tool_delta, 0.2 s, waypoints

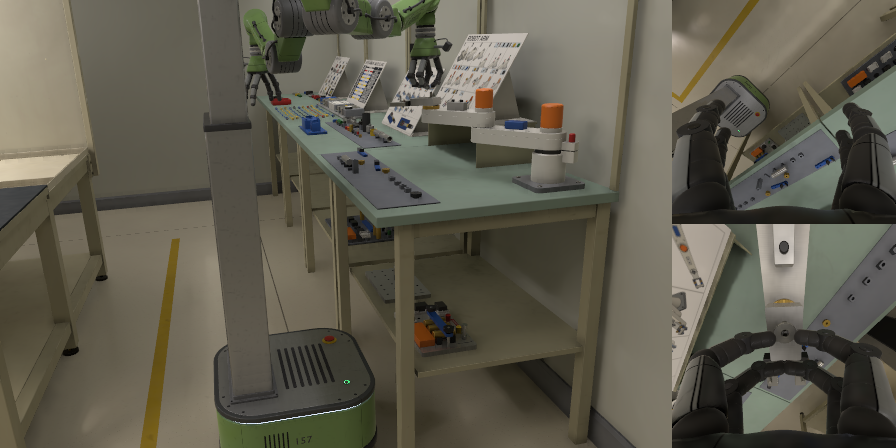R 265 170 1846, 0 100 -1, -67 0 -74, 17, tips 18 -15 130, 18 18 133, -18 6 130, -18 -6 130. L -266 205 2100, 0 100 -1, 52 0 85, 126, tips 18 74 147, 18 -74 147, -18 -74 147, -18 74 147. Base. Camera 1196, -1 30 95, 100 4 0

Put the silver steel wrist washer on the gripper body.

R502500505500500500486t500507496i500488494m500492496r500508496 L500498499499501501500 B500501500
